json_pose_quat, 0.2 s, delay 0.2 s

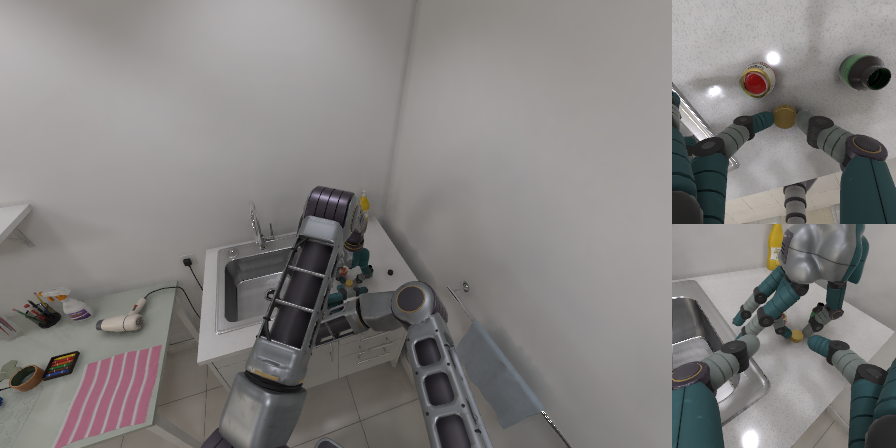R 639 390 122, 94 4 -34, 10 -98 15, 71, tips 0 -51 232, 37 164 207, 0 48 235, -37 164 207. L 780 353 31, -1 3 -100, 34 -94 -4, 30, tips 0 31 231, 37 -149 219, 0 -27 234, -37 -149 219. Camera 54 44 1055, 67 35 -65, 46 -89 0
{"right": {"position": [0.639, 0.390, 0.122], "rotation": [0.033, 0.814, 0.085, 0.573], "gripper": 0.071, "thumb": [0.000, -0.051, 0.232], "index": [0.037, 0.164, 0.207], "middle": [0.000, 0.048, 0.235], "ring": [-0.037, 0.164, 0.207]}, "left": {"position": [0.780, 0.353, 0.031], "rotation": [0.018, -0.985, -0.172, 0.004], "gripper": 0.030, "thumb": [0.000, 0.031, 0.231], "index": [0.037, -0.149, 0.219], "middle": [0.000, -0.027, 0.234], "ring": [-0.037, -0.149, 0.219]}}

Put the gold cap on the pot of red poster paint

{"right": {"thumb": [0.000, -0.052, 0.231], "middle": [0.000, 0.049, 0.235]}, "left": {"position": [0.779, 0.353, 0.033], "gripper": 0.015, "thumb": [0.000, 0.025, 0.229], "index": [0.037, -0.131, 0.229], "middle": [0.000, -0.019, 0.231], "ring": [-0.037, -0.131, 0.229]}}
